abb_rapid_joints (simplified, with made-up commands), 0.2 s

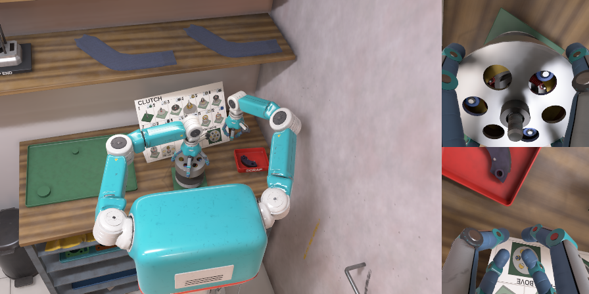R joints 106 47 -119 69 126 -66 -41, 576 -269 127, 0 1 -100, 34 94 1, 24, tips 0 -19 123, 19 0 123, 0 19 123, -19 0 123. L joints 93 14 -71 77 -90 92 -25, 435 -49 144, 0 1 -100, -27 -96 -1, 126, tips 0 75 121, 75 0 121, 0 -73 122, -73 0 122. Torso joints 411. Base. Camera -672 176 1555, 63 -20 -75, -21 -97 9
T_ROB_R: MoveAbsJ [106.1,46.8,-118.6,69.0,125.8,-65.7,-41.1], v10, fine, tool0;
T_ROB_R: g_MoveTo 24.5;
T_ROB_R: Set_thumb [0.0,-18.6,123.0];
T_ROB_R: Set_index [18.6,0.0,122.9];
T_ROB_R: Set_middle [0.0,19.2,123.3];
T_ROB_R: Set_ring [-18.8,0.0,123.0];
T_ROB_L: MoveAbsJ [93.1,14.5,-71.1,76.9,-90.2,92.3,-25.5], v10, fine, tool0;
T_ROB_L: g_MoveTo 126.1;
T_ROB_L: Set_thumb [0.0,75.2,121.4];
T_ROB_L: Set_index [74.8,0.0,121.3];
T_ROB_L: Set_middle [0.0,-72.8,122.1];
T_ROB_L: Set_ring [-72.7,0.0,122.1];
Set_torso [411.4];
Set_base [0.0,0.0,0.0];

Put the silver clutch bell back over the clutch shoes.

T_ROB_R: g_MoveTo 24.6;
T_ROB_R: Set_thumb [0.0,-18.5,122.9];
T_ROB_R: Set_index [17.9,0.0,122.9];
T_ROB_R: Set_middle [0.0,18.9,123.2];
T_ROB_R: Set_ring [-18.7,0.0,123.0];
T_ROB_L: MoveAbsJ [93.3,14.4,-71.0,76.8,-90.1,92.4,-25.5], v10, fine, tool0;
T_ROB_L: Set_thumb [0.0,81.2,118.4];
T_ROB_L: Set_index [80.8,0.0,119.3];
T_ROB_L: Set_middle [0.0,-79.8,119.1];
T_ROB_L: Set_ring [-79.7,0.0,119.1];
Set_base [-0.1,0.0,0.0];
